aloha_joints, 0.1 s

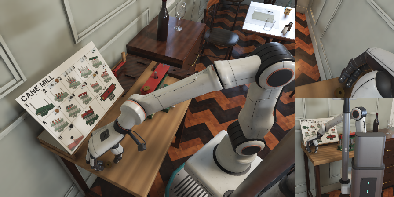R joints -52 3 118 19 30 -46, 352 474 33, 0 1 -100, 35 94 0, 40, tips 21 36 176, 34 98 178, 9 97 178, -14 57 94, -30 55 84. Torso joints 379. Camera -29 578 792, 53 -43 -73, -63 -78 0
[-0.904, 0.053, 2.056, 0.326, 0.518, -0.799, 0.30, 0.021, 0.036, 0.176, 0.034, 0.098, 0.178, 0.009, 0.097, 0.178, -0.014, 0.057, 0.094, -0.030, 0.055, 0.084, 0.379]

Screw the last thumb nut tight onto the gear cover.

[-0.904, 0.067, 2.074, 0.372, 0.481, -0.829, 0.30, 0.021, 0.036, 0.176, 0.034, 0.097, 0.178, 0.009, 0.097, 0.178, -0.014, 0.057, 0.094, -0.030, 0.056, 0.084, 0.379]
